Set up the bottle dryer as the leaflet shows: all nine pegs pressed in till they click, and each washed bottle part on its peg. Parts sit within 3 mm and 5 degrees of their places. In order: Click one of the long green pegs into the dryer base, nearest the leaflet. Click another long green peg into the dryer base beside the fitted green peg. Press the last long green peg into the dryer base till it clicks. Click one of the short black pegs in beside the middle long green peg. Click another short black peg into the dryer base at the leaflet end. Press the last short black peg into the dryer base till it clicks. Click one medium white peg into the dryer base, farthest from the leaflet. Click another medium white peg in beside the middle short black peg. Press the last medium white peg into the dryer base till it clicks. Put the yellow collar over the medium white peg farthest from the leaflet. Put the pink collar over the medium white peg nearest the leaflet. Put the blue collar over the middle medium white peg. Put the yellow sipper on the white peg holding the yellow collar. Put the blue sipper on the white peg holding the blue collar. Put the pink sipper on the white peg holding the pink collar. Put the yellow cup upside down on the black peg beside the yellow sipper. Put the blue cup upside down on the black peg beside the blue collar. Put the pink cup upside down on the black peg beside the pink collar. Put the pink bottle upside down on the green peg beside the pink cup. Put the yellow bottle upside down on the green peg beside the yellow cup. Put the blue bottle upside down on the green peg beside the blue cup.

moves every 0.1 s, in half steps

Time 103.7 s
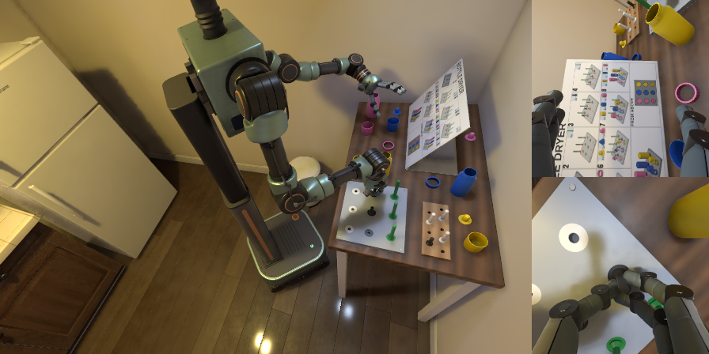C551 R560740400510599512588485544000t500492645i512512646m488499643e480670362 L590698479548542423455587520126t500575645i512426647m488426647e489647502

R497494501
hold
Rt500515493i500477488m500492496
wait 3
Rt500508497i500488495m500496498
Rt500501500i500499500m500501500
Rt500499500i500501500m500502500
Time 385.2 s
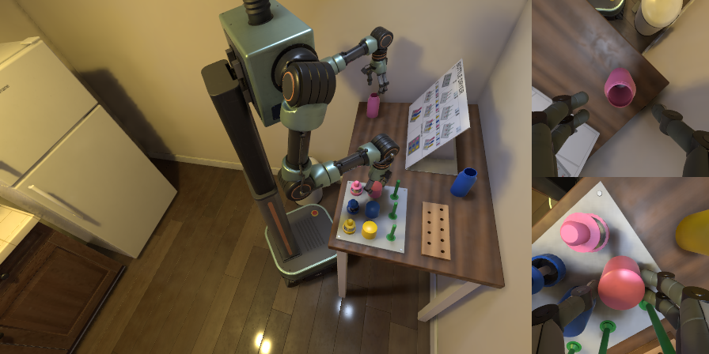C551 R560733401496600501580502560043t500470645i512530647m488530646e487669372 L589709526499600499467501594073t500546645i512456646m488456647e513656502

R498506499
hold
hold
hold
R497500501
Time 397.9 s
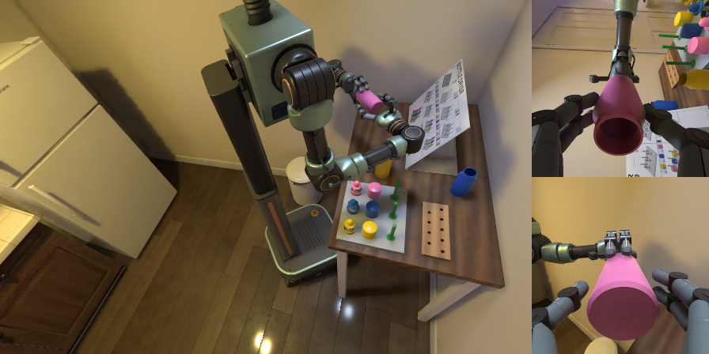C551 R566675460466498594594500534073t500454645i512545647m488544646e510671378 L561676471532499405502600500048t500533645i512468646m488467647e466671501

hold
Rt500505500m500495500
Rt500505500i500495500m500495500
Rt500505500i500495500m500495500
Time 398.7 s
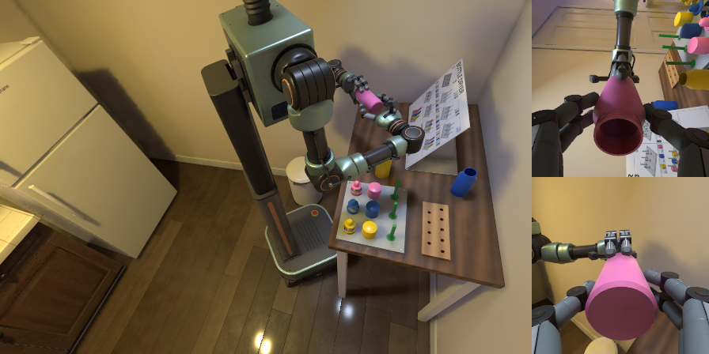C551 R566675460466498594594500534051t500466646i512534647m488533647e510671378 L561676471532499405502600500048t500533645i512468646m488467647e466671501

Rt500501500i500499500m500499500
Rt500506499i500495499m500496500
Rt500513497i500490498m500491498
Rt500518495i500486496m500487497
Ri500486497
Rt500517496i500485497m500487497
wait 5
Lt500491499i500507499m500507499
Lt500499500i500501500m500501500
Lt500501500i500498500m500498500
Lt500502500i500497500m500497500
Lt500503500i500496500m500496500
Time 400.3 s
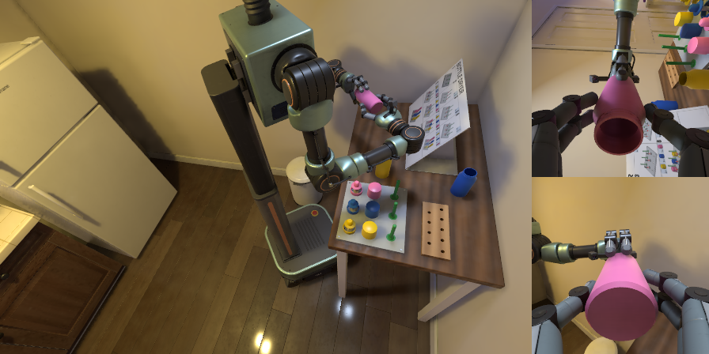C551 R566675460466498594594500534048t500467645i512533647m488532646e510671378 L561676471532499405502600500053t500535646i512466647m488465647e466671501

Lt500508500i500492500m500493500
Lt500511500i500490500m500491500
Lt500508500
Li500495500
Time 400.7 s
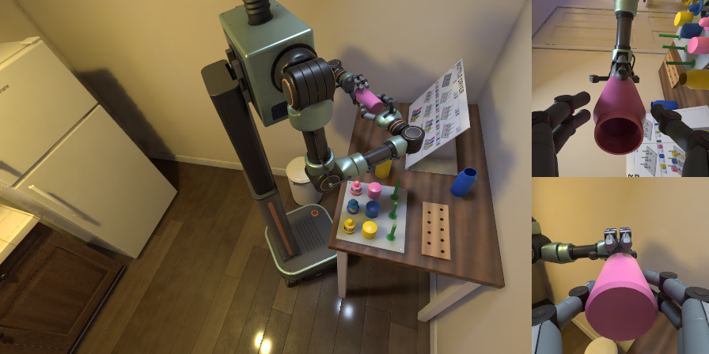C551 R566675460466498594594500534048t500467645i512533647m488532646e510671378 L561676471532499405502600500071t500545646i512457647m488456647e466671501

hold
hold
hold
R502496487 L494498508
R506496474 L490498520
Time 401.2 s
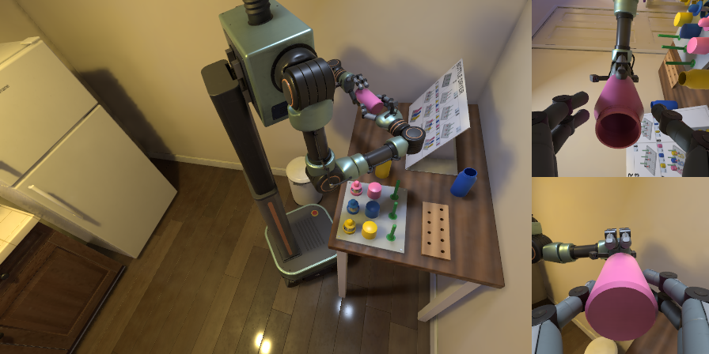C551 R566675459466498594594500534048t500467645i512533647m488532646e510671377 L561676472532499405502600500073t500545646i512455647m488456647e466671502

R509500462 L484500532
R507502457498498499500 L480506537502500501500
R500506462487498494500 L475516533508502506500
R492508470479496488500 L473526525516502512500
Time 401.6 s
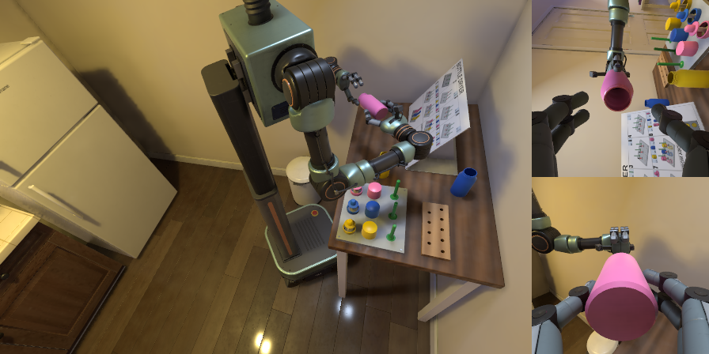C551 R568676450465505593594499535048t500467645i512533647m488532646e512670369 L556679480531504405499600504073t500545646i512455647m488456647e463670509

R486508473476496486500 L471532519522502515500
R484510472473496487500 L467536517524502514500
R486510473473496487500 L467536517524502514500
R490510471473496487500 L466536519524502514500
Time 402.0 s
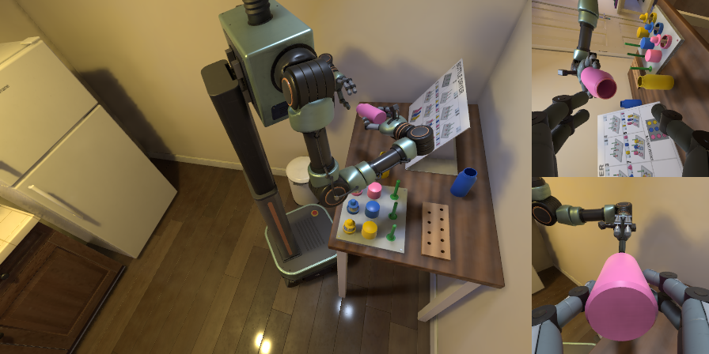C551 R565679445464527589592497539048t500467645i512533647m488532646e511669363 L549688484528525407488597522073t500545646i512455647m488455647e457668514

R492512467472496484500 L467534522526502515500
R492514467474496485500 L468532525524502514500
R492514467473496487500 L468532525524500514500
R492512467473498487500 L467530526524500514500
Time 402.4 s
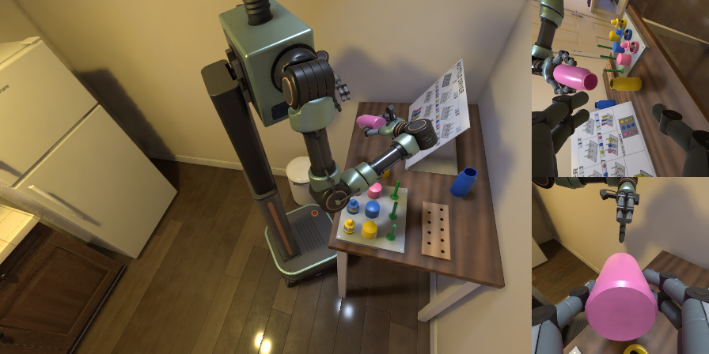C551 R563683437465549580591496542048t500467645i512533647m488532646e511668358 L543696490524544414478589540073t500545646i512455647m488455647e452666518

R495510464474498485500 L468528529524500514500
R498510463474498485500 L468526529524500514500
R499512460474500485500 L467526531524500514500
R500512458474500485500 L465524532525500512500
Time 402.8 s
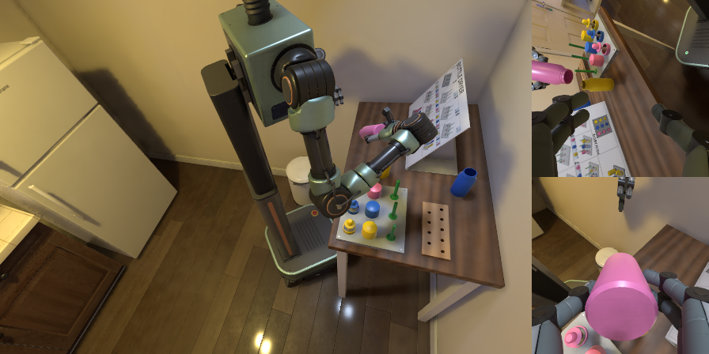C551 R563686430471565570590494543048t500467645i512533647m488532646e511666352 L537702496519560422470579553073t500545646i512455647m488455647e448664523

R502510459474500485500 L466522533525500512500
R503508457473500482500 L467520535525500512500
R506506456475500483500 L466518537525498512500
R507504457475502483500 L468514538526498510500
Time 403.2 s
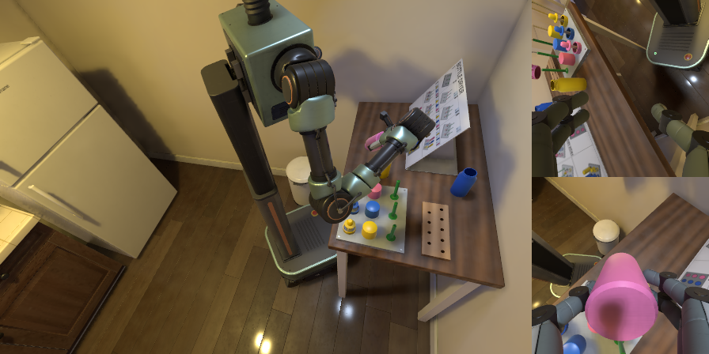C551 R565689420481582554589492544048t500467645i512533647m488532646e511664347 L529707505513576437462563568073t500545646i512455647m488455647e443660527

R507504457475502483500 L468512538526498510500
R507504454475502483500 L467510540528498511500
R507502454476502482500 L471508542527498509500
R507500452476504480500 L471508542527498509500
